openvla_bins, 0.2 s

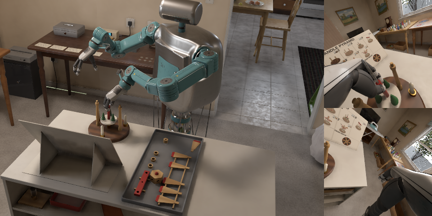R -432 -213 2060, -6 85 53, -83 25 -50, 96, tips 15 -12 123, 21 106 124, 4 106 125. L -281 -5 1890, -33 71 62, 55 -38 74, 6, tips 16 -35 124, 21 -56 124, 4 -56 125. Base. Camera 1157, 6 -85 -53

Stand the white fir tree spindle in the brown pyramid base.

128 128 128 128 128 128 255 128 128 128 128 128 128 128 128 128 127 135 132 126 128 127 0 128 128 128 128 128 128 128 128 128 128 128 128
